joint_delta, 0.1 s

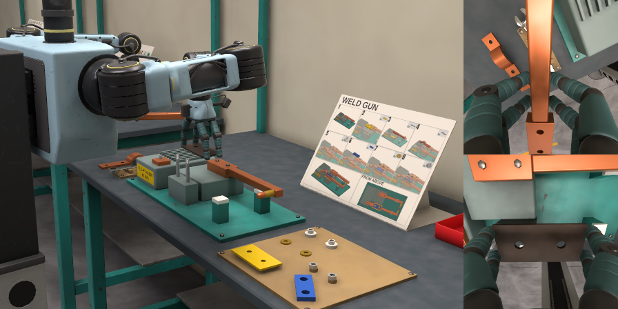R joints 95 9 -98 87 -86 82 -6, 450 44 158, 3 0 -100, -12 -99 -1, 111, tips 19 -65 131, 19 63 131, -19 63 131, -19 -65 131. L joints 106 75 -108 93 -86 87 -109, 470 437 174, 0 0 -100, -59 -81 0, 17, tips 19 16 130, 19 -18 131, -19 -18 131, -19 16 131. Torso joints 765. Base. Camera -524 -1290 611, 60 75 -27, 78 -63 1

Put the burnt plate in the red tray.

R513646484604473491475486t500513504i500475504m500475504r500525505 L506503503505499507502485t500478489i500532482m500532482r500468482
